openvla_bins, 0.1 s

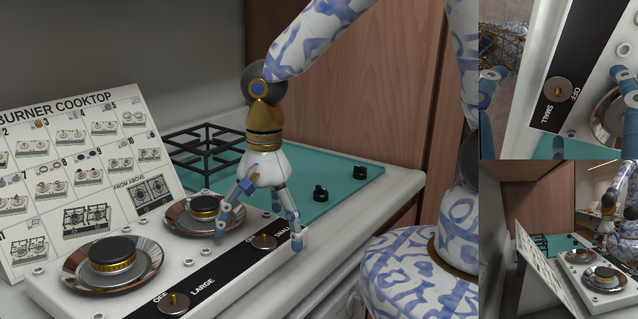R 44 117 775, 2 93 36, -64 -27 72, 141, tips 0 -77 147, 69 39 147, -69 40 147. Base. Camera 472, -2 -93 -36

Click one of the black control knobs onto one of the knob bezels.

135 121 136 128 123 126 218 128 129 128 126 127 128 130 127 128 128 128 128
